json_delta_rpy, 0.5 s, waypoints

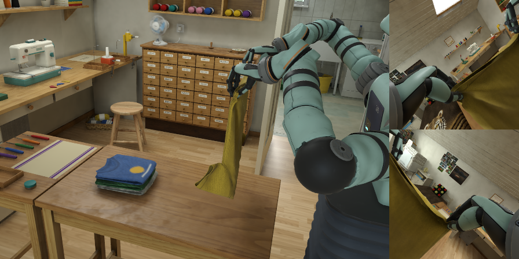R 464 -120 435, 36 28 -89, 88 23 42, 0, tips 8 32 105, 16 39 104, 2 44 106. L 463 129 435, 36 -27 -89, -88 21 -42, 0, tips 13 -30 105, 19 -41 105, 6 -40 107. Base. Camera 326 972 689, 25 -88 -40, -95 -30 5

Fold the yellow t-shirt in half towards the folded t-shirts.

{"right": {"position": {"x": 1.9, "y": 2.4, "z": 23.2}, "rotation": {"roll": -0.1, "pitch": -0.3, "yaw": -0.7}, "thumb": {"thumb_x": 6.8, "thumb_y": 20.1, "thumb_z": -7.8}, "index": {"index_x": -0.6, "index_y": -10.9, "index_z": -5.5}, "middle": {"middle_x": 1.7, "middle_y": -8.0, "middle_z": -4.1}}, "left": {"position": {"x": 2.3, "y": -4.4, "z": 22.8}, "rotation": {"roll": -0.5, "pitch": 0.5, "yaw": 0.1}, "thumb": {"thumb_x": 1.3, "thumb_y": -18.6, "thumb_z": -6.9}, "index": {"index_x": -2.5, "index_y": 10.0, "index_z": -4.6}, "middle": {"middle_x": -1.6, "middle_y": 7.4, "middle_z": -4.6}}, "base": {"forward": 0.1, "left": 0.0, "turn_left": 0.0}}
